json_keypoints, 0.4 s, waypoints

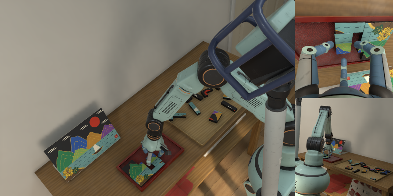R 400 337 42, 9 17 -98, 48 86 19, 59, tips 0 -38 147, 33 19 146, -32 19 147. Base. Camera -226 748 1221, 56 -40 -73, -69 -71 -13
{"arm": {"points": [389.2, 316.7, 160.0, 381.0, 302.8, 34.7, 419.2, 370.4, 49.7], "thumb": [0.0, -37.7, 147.0], "index": [32.5, 19.0, 146.4], "middle": [-32.3, 18.6, 146.7]}, "base": [0.0, 0.0, 0.000]}

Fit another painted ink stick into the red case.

{"arm": {"points": [395.4, 332.7, 160.6, 386.9, 318.9, 35.3, 425.1, 386.5, 50.2], "thumb": [0.0, -36.9, 147.0], "index": [31.9, 19.0, 146.4], "middle": [-32.0, 17.9, 146.6]}, "base": [0.0, -0.1, 0.000]}
